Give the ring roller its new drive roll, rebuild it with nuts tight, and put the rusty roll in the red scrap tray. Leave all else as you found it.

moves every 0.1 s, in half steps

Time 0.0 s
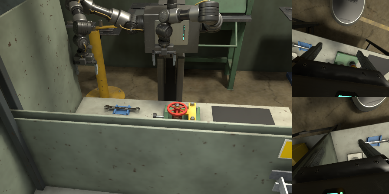C537 R399704588500600500600500493110e385610643 L518695593500600500600500493110e572609569

L500500500500500500460
L502500496500500500460
L505500494500498500460e507490503
L512500484500494500460e517480506
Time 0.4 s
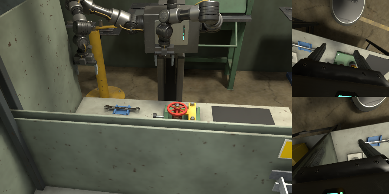C537 R399705588500600500600500493110e385610643 L519695592500600500600500494080e573608569

L519500469500488500460e528482502
L533500449500486500460
L546500429500484500500
L556502412500482500500
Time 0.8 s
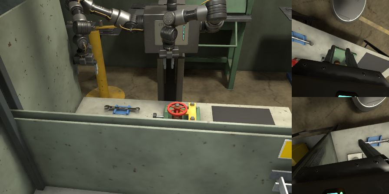C537 R399705588500600500600500493110e385610643 L526695580500600500600500504033e582607567

L562502399500482500500e577496491
L568500391500482500500e575486500
L570498387498482499500e568492501
L570506387498480499500e561510493
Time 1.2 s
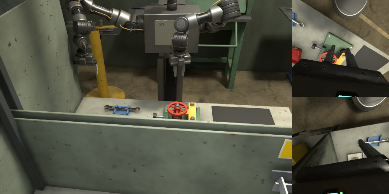C537 R399704588500600500600500493110e385610643 L540695558500600500598500518033e596606566

L568518386500480500500e547522489
L560544394500482500500
L549574413498482499500
L535590439498484499500
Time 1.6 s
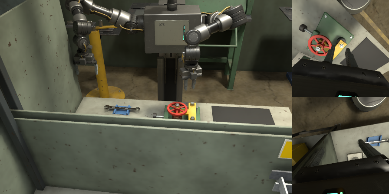C537 R399704588500600500600500493110e385610643 L551706538500600501595500531033e604613563

L519590463498484499500
L508574482497488501500
L501554494497492501500
L498530499
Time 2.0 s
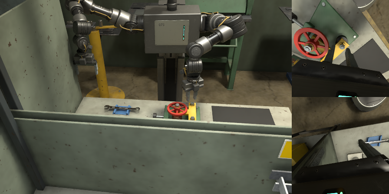C537 R399704588500600500600500493110e385610643 L553720534500600500593500538033e604624558

L497512501500498500500
hold
hold
hold
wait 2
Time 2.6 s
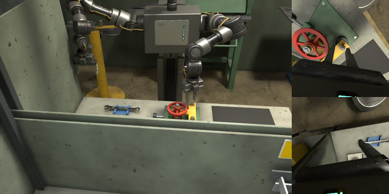C537 R399704588500600500600500493110e385610643 L553721534500600500592500538033e604625558

L511508501
L518516499500498500500
L516524499
L510526498
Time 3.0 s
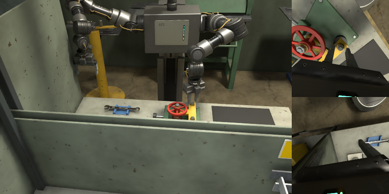C537 R399704588500600500600500493110e385610643 L555724534500600500592500539033e606627557

L503520499
L500512500
L499506502
L501506503
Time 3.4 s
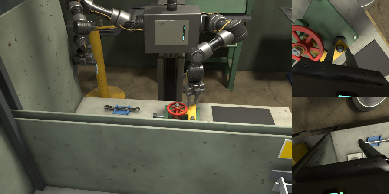C537 R399705588500600500600500493110e385610643 L556727534500600500592500539033e606629557

hold
hold
L500500500500500500467
hold
hold
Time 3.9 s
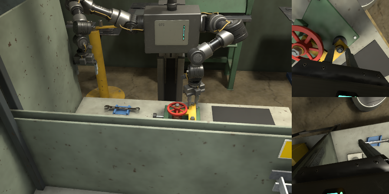C537 R399704588500600500600500493110e385610643 L556727534500600500592500539028e606630557

hold
hold
R502498501
hold
hold
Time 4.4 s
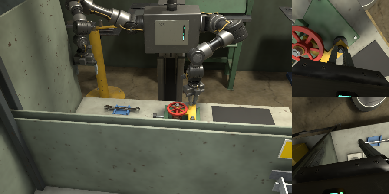C537 R399704588500600500600500493110e385610643 L555727534500600500592500539018e606630557

L502500501500452500500
L502498501500404500500
L502498501500380500500
L504498502500378500500
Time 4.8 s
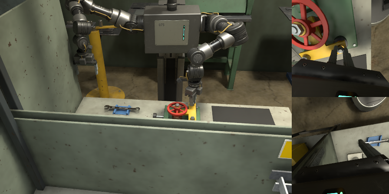C537 R399704588500600500600500493110e385610643 L555727534500600500551500586018e607633556

L501498503500378500500e508516497
L501498503500378500500e500498500
L501498503500378500500
L501498503500378500500e497496501
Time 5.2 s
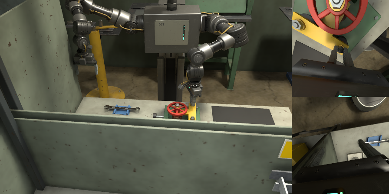C537 R399704588500600500600500493110e385610643 L555727534500600500467500595018e608635556

L501498503500380500500
L501498503500378500500e500500500
L504498502500378500500e502496501
L504498502500380500500
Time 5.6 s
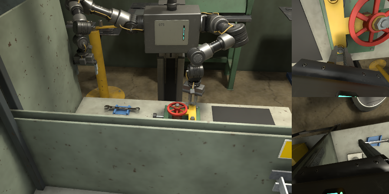C537 R399704588500600500600500493110e385610643 L555727534500600499407500537018e608635556

L504498502502380501500e497496501
L504498502502378501500
L504498502500378500500e497494501
L504498502500378500500e497494501
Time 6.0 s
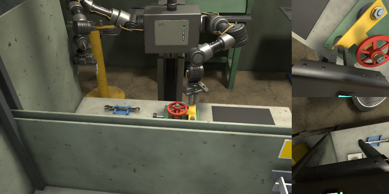C537 R399704588500600500600500493110e385610643 L555727534500600500411499454018e608635556

L504498502500380500500e497494501
L504498502500380500500e500500500
L504498502500378500500e498504499
L504498502500378500500e497494501
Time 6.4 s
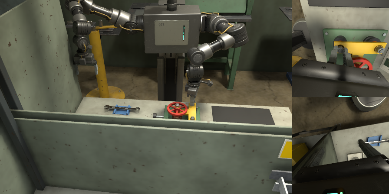C537 R399705588500600500600500493110e385610643 L555727534500600500477499403018e608635556

L504498502500378500500
L504498502502378501500e500500500
L504498502502378501500e500500500
L504500502500380500500e500500500
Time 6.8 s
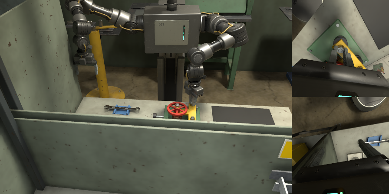C537 R399704588500600500600500493110e385610643 L555727534500600500559500419018e608634556

L504498502500378500500e500500500
L504498502500388500514
L505498503500428500513
L504498502500470500500
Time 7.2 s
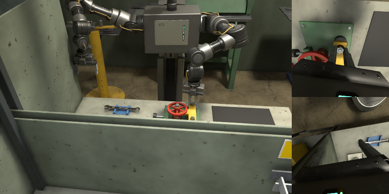C537 R399705588500600500600500493110e385610643 L556727534500600499596500471028e609636556

hold
L499500502502504501500
L498500499502518501500e495490502
L498500499500540500500
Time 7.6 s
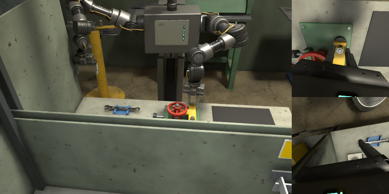C537 R399705588500600500600500493110e385610643 L556727534500600500593500464031e609635556

L500500500498576499500
L501500503500606500500
L504500502500622500500e491474505
L502500501500624500500
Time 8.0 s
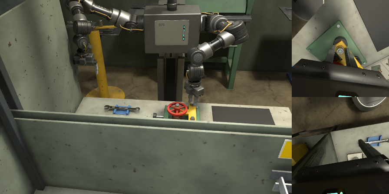C537 R399704588500600500600500493110e385610643 L556727534500600500544500410031e607632556

L500500500500624500500
L499500502500626500500e486474507
L500498500500628500500
L503498499500626500500
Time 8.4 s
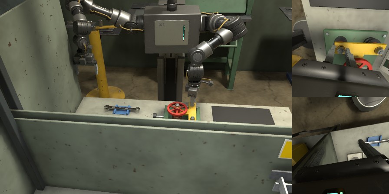C537 R399704588500600500600500493110e385610643 L556727534500600500458500409031e604626558

L500498500500626500500
L498500499500626500500e490490502
L498500499500624500500e500498500
L500500500500626500500
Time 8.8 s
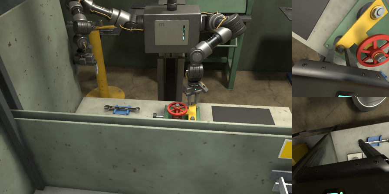C537 R399704588500600500600500493110e385610643 L556727534500600500403500475031e603624558

L500500500499626502500e503504499
L500498500499628502500
L502500501500626500500e505506498
L500498500500624500500
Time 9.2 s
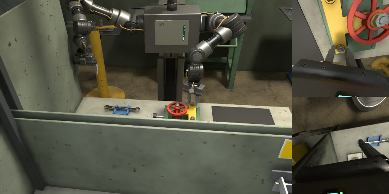C537 R399704588500600500600500493110e385610643 L556727534500600500421500561031e603624558

L500500500500624500500e503504499
L501500498500626500500
L502500501500626500500e503502499
L500498500500626500500
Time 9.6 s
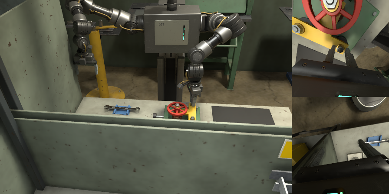C537 R399704588500600500600500493110e385610643 L556726534500600500497500600031e603623558

L502500501500620500500e505506498
L500500500500612500500
L500500500500592500500
L500498500500568500469
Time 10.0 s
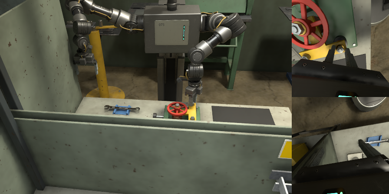C537 R399704588500600500600500493110e385610643 L556726534500600500564500577031e602623558

L502500501500538500500
L499500502500514500500
L500500500
hold
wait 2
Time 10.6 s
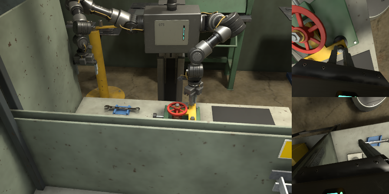C537 R399704588500600500600500493110e385610643 L555726534500600500573500569018e602622559

hold
L503500503500452500500
L503500503502404501500
L503500503502380501500
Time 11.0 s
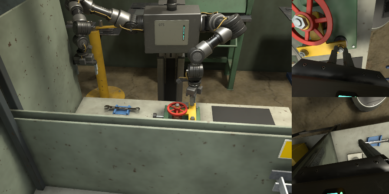C537 R399705588500600500600500493110e385610643 L555726534500600500539500592018e603624558

L503500503500378500500
L503498503500376500500
L503498503500378500500
L503500503500376500500
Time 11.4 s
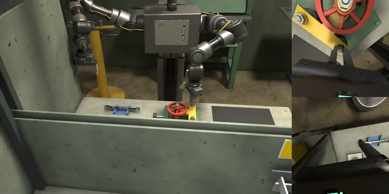C537 R399705588500600500600500493110e385610643 L555726534500600500456500590018e606629557

L503500503500376500500e511520496
L503500503500376500500
L503500503502376501500
L504500502502376501500e505510498
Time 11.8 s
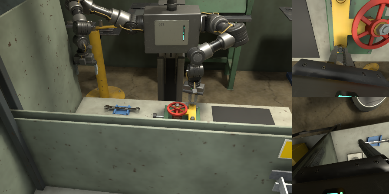C537 R399705588500600500600500493110e385610643 L555726534500600500403500525018e608634556

L504500502500378500500e500500500
L504500502500376500500
L504500502500378500500e500500500
L504500502502376501500
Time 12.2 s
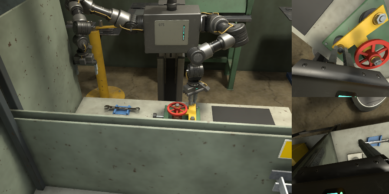C537 R399704588500600500600500493110e385610643 L555726534500600499418499443018e608635556

L504500502502376501500e497494501
L504500502503376499500
L504500502501376498500e496498500
L504500502501376498500e497496501
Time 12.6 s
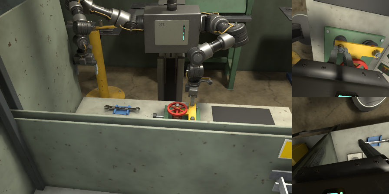C537 R399704588500600500600500493110e385610643 L555726534500600500490500400018e608635556

L504502502501378498500
L504502502500376500500e500498500
L503500503502376501500
L503502503502376501500e497494501
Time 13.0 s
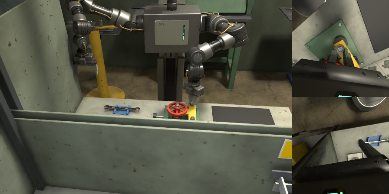C537 R399704588500600500600500493110e385609643 L555726534500600499569500428018e608634556

L503502503502384501514
L503502503500424500513e500500500
hold
hold
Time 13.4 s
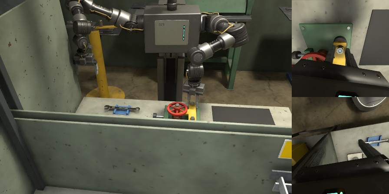C537 R399704588500600500600500493110e385610643 L556726534500600499593500464031e608634556

L500500500502502501500
L500500500502516501500
L502500501500538500500
L502500501500574500500
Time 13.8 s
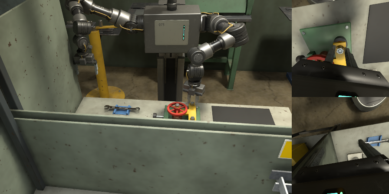C537 R399704588500600500600500493110e385610643 L556727534500600500585500448031e608634556

L500500500500606500500e491476505
L498500499500624500500
L500498500500626500500
L500498500500628500500e486472507
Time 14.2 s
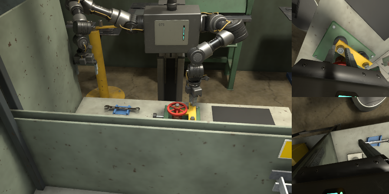C537 R399704588500600500600500493110e385610643 L556726534500600500517500401031e606630557

L500500500500626500500
L500500500498626499500
L500500500500626500500
L500498500500626500500
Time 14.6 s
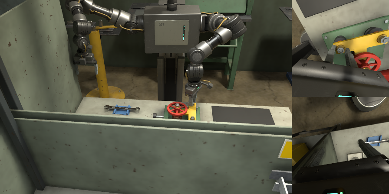C537 R399704588500600500600500493110e385610643 L555727534500600500433500425031e603625558

L502498501500626500500e498488504
L502498501500626500500e504500500
L502500501500626500500
L500500500499628502500e503504499
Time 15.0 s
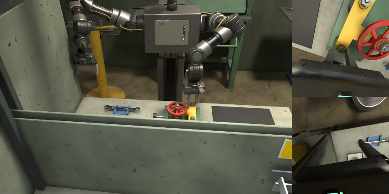C537 R399704588500600500600500493110e385610643 L556726534500600500400500505031e602623558

L500500500499626502500
L500500500500626500500e503504499
L500498500500626500500
L502500501500628500500e503504499
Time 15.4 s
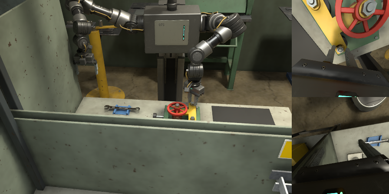C537 R399704588500600500600500493110e385610643 L556726534500600500441500581031e603623558

L502500501500626500500
L502502501500626500500e503504499
L500500500500624500500
L500500500500622500500e503504499
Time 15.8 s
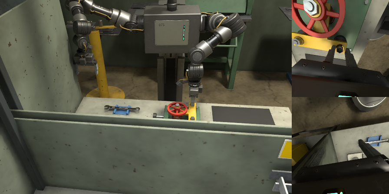C537 R399704588500600500600500493110e385610643 L556726534500600500526500596031e602623559

L500498500500612500500
L500500500500592500500
L501500498500568500469
L500500500500538500500
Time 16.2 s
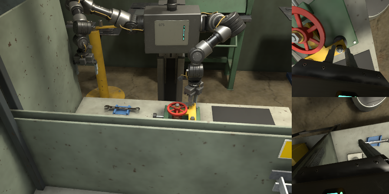C537 R399704588500600500600500493110e386610643 L556726534500600500576500565026e602622559

hold
hold
L503500503500500500500
hold
hold
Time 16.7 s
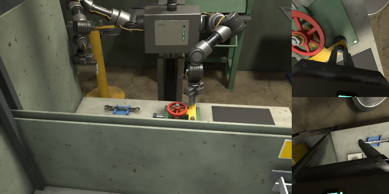C537 R399704588500600500600500493110e385610643 L555726534500600500578500563018e601621559

L503500503500450500500
L502498501500402500500
L502498501502378501500
L502498501500376500500
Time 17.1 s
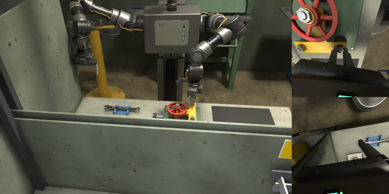C537 R399704588500600500600500493110e386610643 L555726534500600500524500597018e604625558

L502498501500378500500
L502498501500376500500
L501498503500378500500e509518495
L501498503500378500500
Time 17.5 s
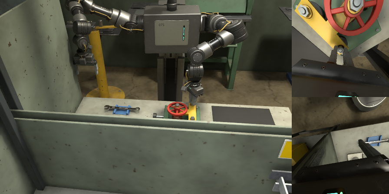C537 R399704588500600500600500493110e385610643 L555726534500600500441500581018e606630557

L501500503500376500500
L503500503500378500500
L503500503500378500500e508518497
L502498501500378500500e500500500
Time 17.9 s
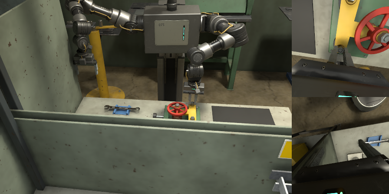C537 R399705588500600500600500493110e385610643 L555726534500600500400500506018e608634556

L504498502500378500500
L503498503500378500500e502496501
L504498502500378500500e502496501
L504498502500378500500e499492502
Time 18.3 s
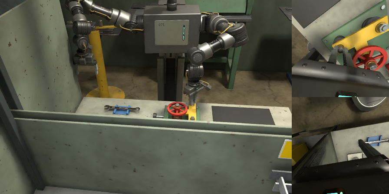C537 R399705588500600500600500493110e385610643 L555726534500600500430500428018e608634556

L504498502500376500500e502498501
L504498502500376500500e500500500
L503498503500376500500e502496501
L503498503500378500500
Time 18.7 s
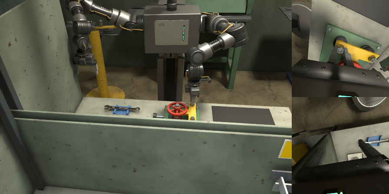C537 R399704588500600500600500493110e385610643 L555726534500600500511500401018e608634556

L503498503500378500500e497494501
L503498503500378500500
L503498503500376500500e500500500
L503498503502384501514e502498501
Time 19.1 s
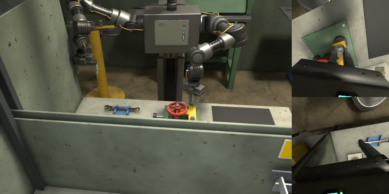C537 R399705588500600500600500493110e385610643 L555726534500600500583500444018e608635556

L503498503502426501513
L501498503500470500500
hold
L498500499500504500500
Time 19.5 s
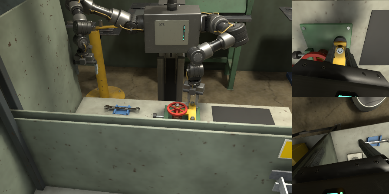C537 R399704588500600500600500493110e385610643 L556726534500600500593500464031e608634556

L500502500500518500500
L502502501500538500500
L502500501500574500500e494482504
L500498500500606500500
